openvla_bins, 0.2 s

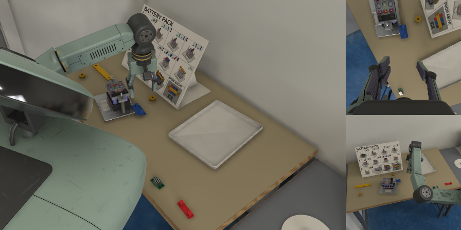R -103 -91 1183, -5 64 77, 96 -18 21, 66. Base. Camera 925, 0 -75 -67

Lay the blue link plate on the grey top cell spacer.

126 125 153 123 73 79 140 128 128 128
